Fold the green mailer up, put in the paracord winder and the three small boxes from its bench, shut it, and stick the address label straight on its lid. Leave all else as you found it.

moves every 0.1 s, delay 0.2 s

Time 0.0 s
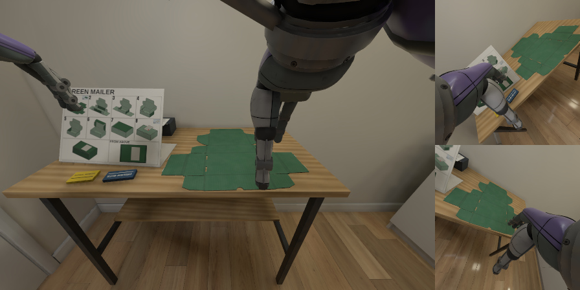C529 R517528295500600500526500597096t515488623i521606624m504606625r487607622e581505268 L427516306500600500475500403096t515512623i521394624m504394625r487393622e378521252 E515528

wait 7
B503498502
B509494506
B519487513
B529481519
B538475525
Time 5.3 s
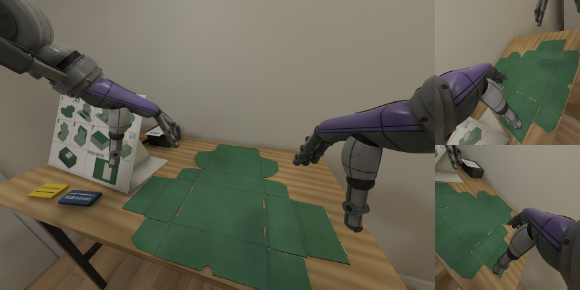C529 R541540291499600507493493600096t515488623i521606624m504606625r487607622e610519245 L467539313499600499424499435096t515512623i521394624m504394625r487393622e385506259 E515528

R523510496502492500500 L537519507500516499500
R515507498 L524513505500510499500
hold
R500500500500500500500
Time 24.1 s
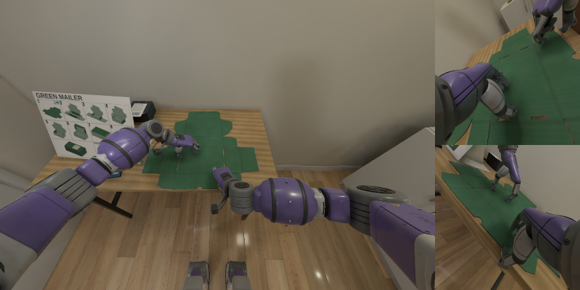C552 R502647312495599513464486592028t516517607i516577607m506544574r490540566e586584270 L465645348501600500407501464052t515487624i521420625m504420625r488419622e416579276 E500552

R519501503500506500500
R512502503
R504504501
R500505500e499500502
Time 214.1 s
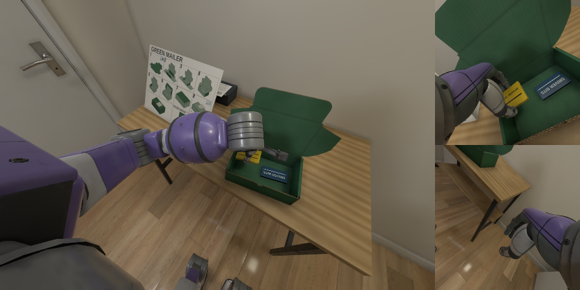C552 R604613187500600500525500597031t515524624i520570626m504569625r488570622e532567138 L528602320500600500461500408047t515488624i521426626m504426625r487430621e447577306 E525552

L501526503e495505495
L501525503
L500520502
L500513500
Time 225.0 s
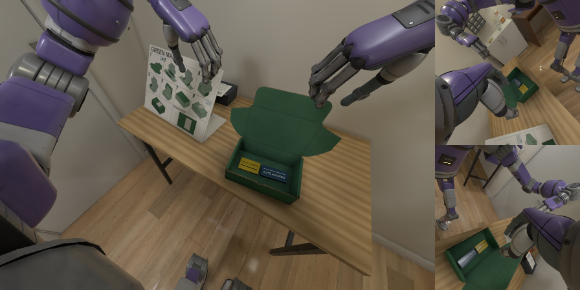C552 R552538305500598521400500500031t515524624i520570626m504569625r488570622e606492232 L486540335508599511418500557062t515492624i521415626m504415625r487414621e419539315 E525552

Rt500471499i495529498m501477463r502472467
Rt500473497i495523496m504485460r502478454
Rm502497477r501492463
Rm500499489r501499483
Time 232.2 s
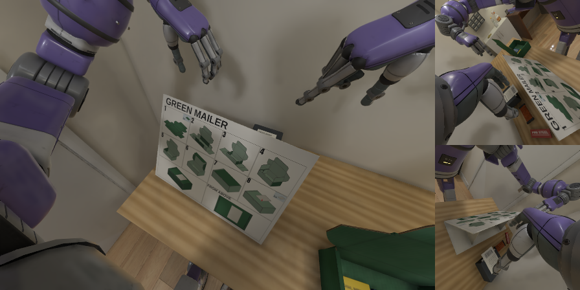C552 R552538305500598521400500500072t515488623i515605624m507543575r490541566e606492231 L486540335508599511418500557062t515492624i521415626m504415625r487414621e419539314 E525552

B506508498
B506509498
B506509499
B506509499
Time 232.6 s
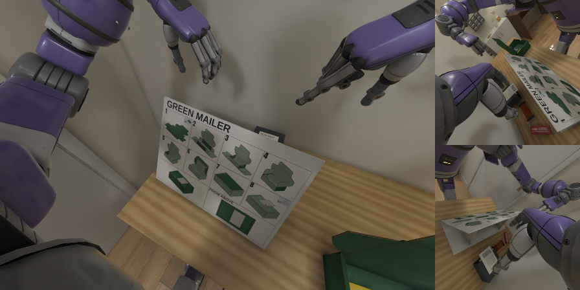C552 R552538305500598521400500500072t515488623i515605624m507543575r490541566e606492231 L486540335508599512418500557062t515492624i521415626m504415625r487414621e419539314 E525552

B506509498
B506509498
B506509499
B506510499
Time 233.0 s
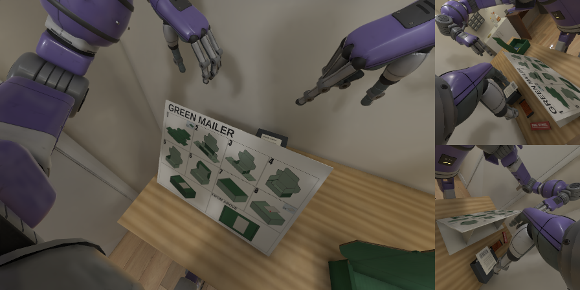C552 R552538305500598521400500500072t515488623i515605624m507543575r490541566e606492231 L486540335508599511418500557062t515492624i521415626m504415625r487414621e419539314 E525552

B506510498
B506509498
B506509498
B506509499
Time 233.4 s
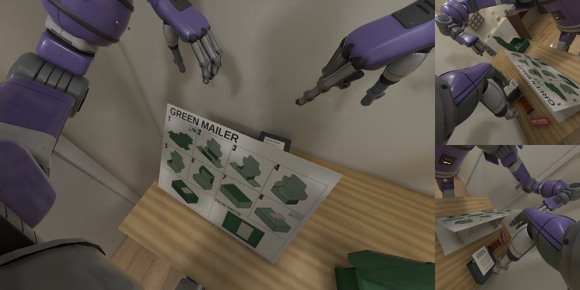C552 R552538305500598521400500500072t515488623i515605624m507543575r490541566e607492231 L486540335508599511418500557062t515492624i521415626m504415625r487414621e419539314 E525552

B506508499
B505507499
B505507499
B504507499
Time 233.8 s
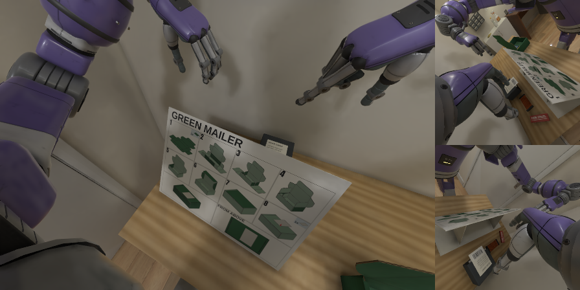C552 R552538305500598521400500500072t515488623i515605624m507543575r490541566e607492231 L486540335508599511418500557062t515492624i521415626m504415625r487414621e420539314 E525552

B504506499
B504506499
B503505499
B502504499
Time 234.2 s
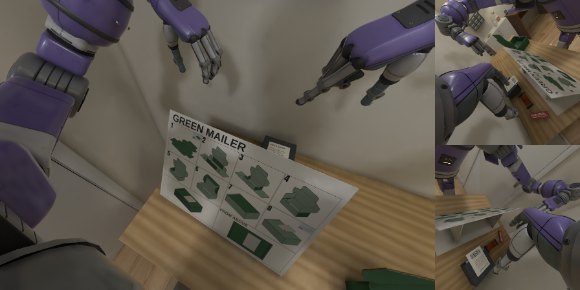C552 R552538305500598521400500500072t515488623i515605624m507543575r490541566e606492231 L486540335508599511418500557062t515492624i521415626m504415625r487414621e419539314 E525552

B502503499
B502503500
hold
hold
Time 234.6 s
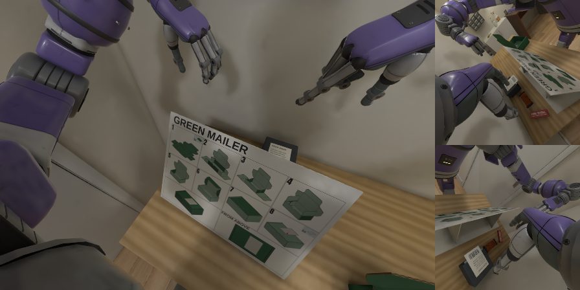C552 R552538305500598521400500500072t515488623i515605624m507543575r490541566e606492232 L486540335508599511418500557062t515492624i521415626m504415625r487414621e419539315 E525552

hold
hold
hold
hold
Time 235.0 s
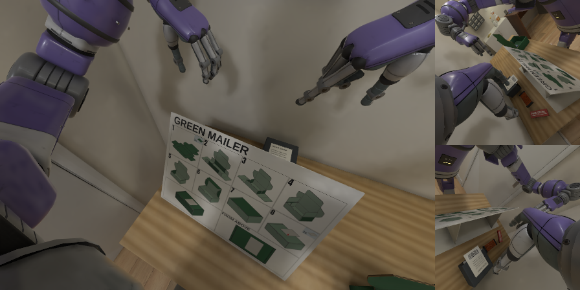C552 R552538305500598521400500500072t515488623i515605624m507543575r490541566e606492232 L486540335508599511418500557062t515492624i521415626m504415625r487414621e419539315 E525552

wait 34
R492509508501497500500e500509512
R483518516502494500500e499519524
R479523520502493500500
R480522520503493501500
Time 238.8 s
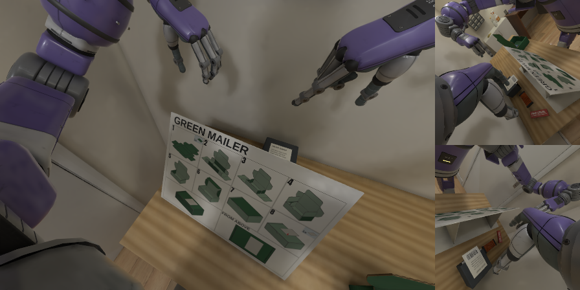C552 R550541307500598522400500497072t515488623i515605624m507543575r490541566e606493233 L486540336508599512418500557062t515492624i521415626m504415625r487414621e419539315 E525552

R479522519503492501500
R479522519503493501500
R479522520503493500500
R480522519503493500500
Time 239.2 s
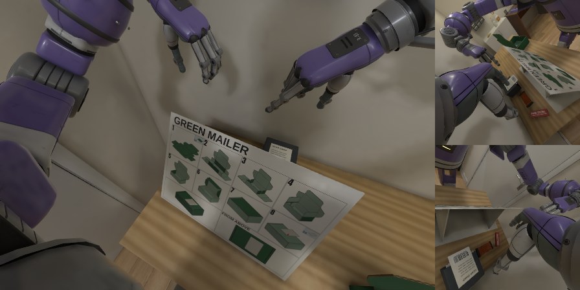C552 R541550315496597524401499486072t515488623i515605624m507543575r490541566e603500245 L486540335508599512418500557062t515492624i521415626m504415625r487414621e419539315 E525552

R480523518503493501500
R479523519503493501500
R479523519503492500500e481513524
R480524518503493500500
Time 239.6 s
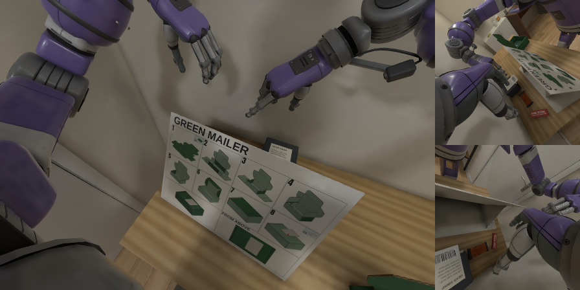C552 R532559323493596528403499476072t515488623i515605624m507543575r490541566e598506256 L486540335508599512418500557062t515492624i521415626m504415625r487414621e419539315 E525552

R487528512502495501500
R493533506
R497535503501498500500e497518506
R497534503
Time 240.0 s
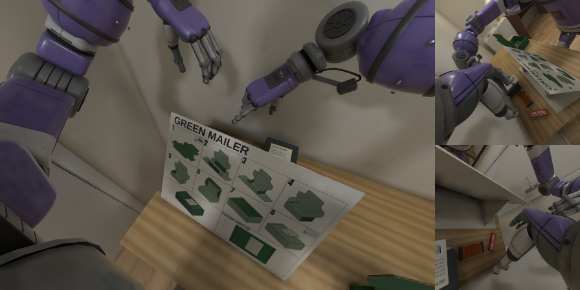C552 R525570329490595529405499468072t515488623i515605624m507543575r490541566e591513264 L486540335508599511418500557062t515492624i521415626m504415625r487414621e419539315 E525552

R497534503501499500500
R497535503501499500500
R497534502501498500500e495519505
R496535502501498501500
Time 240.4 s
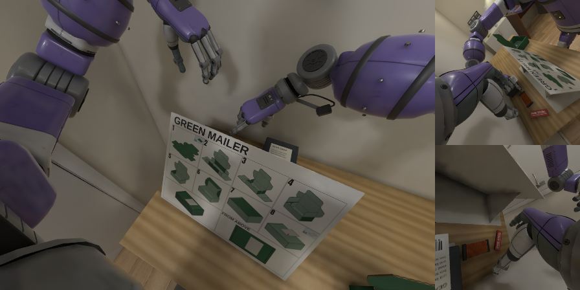C552 R524584330489595530406500466072t515488623i515605624m507543575r490541566e590522267 L486541335508599511418500557062t515492624i521415626m504415625r487414621e419539315 E525552

R496535503
R496535503501499500500e492521505
R497535503501498500500
R498532503501498500500
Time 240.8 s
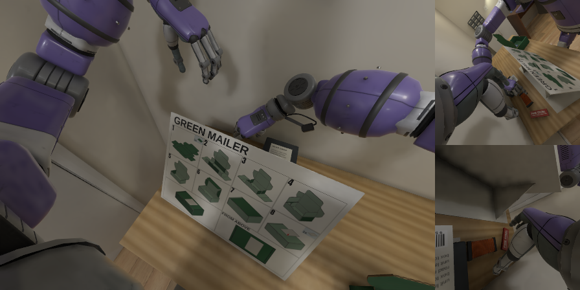C552 R522599332487594531407499464072t515488623i515605624m507543575r490541566e587531269 L486540335508599511418500557062t515492624i521415626m504415625r487414621e419539315 E525552

R498521501501499500500
hold
hold
hold
